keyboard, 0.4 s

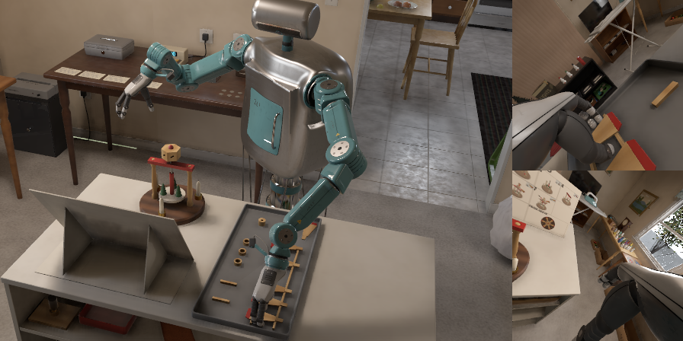R -381 927 1864, 0 100 0, -83 0 -56, 96, tips 15 -12 123, 21 106 124, 4 106 125. L 76 1133 1101, 0 100 -1, 31 1 95, 42, tips 15 -18 124, 21 -75 125, 4 -76 125. Base. Camera 1157, 3 53 85, 100 -6 0

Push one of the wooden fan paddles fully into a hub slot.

L> x5 thumb -1 2 1 index 0 0 1 middle 1 3 0
